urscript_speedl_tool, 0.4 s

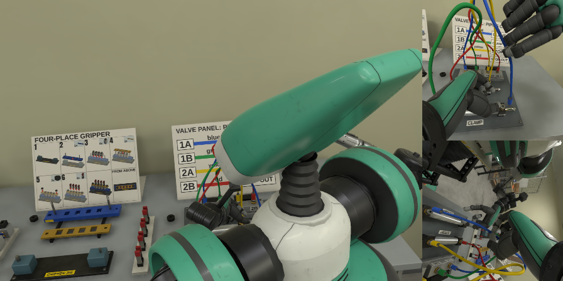R 65 540 815, -62 75 24, -37 0 -93, 0, tips 19 44 107, 20 59 108, 6 45 63, -10 43 56, -22 42 51. L 60 646 762, 67 71 19, 27 0 -96, 14, tips 15 -26 124, 15 -67 126, 6 -43 74, -10 -40 66, -21 -39 60. Base. Camera 1673, -3 45 89, 100 6 0

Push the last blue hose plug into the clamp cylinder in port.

speedl(in_tool([0.003, 0.000, 0.003, -0.01, 0.00, -0.01]), a=5) # right
rq_move(255) # right
set_thumb([0.000, 0.000, 0.000]) # right
set_index([0.000, 0.000, 0.000]) # right
set_middle([0.000, 0.000, 0.000]) # right
set_ring([0.000, 0.000, 0.000]) # right
set_little([0.000, 0.000, 0.000]) # right
speedl(in_tool([0.002, 0.000, 0.005, 0.00, -0.02, 0.00]), a=5) # left
rq_move(217) # left
set_thumb([0.000, 0.000, 0.000]) # left
set_index([0.000, 0.000, 0.000]) # left
set_middle([0.000, 0.000, 0.000]) # left
set_ring([0.000, 0.000, 0.000]) # left
set_little([0.000, 0.000, 0.000]) # left
set_base([0.000, 0.000, 0.000])
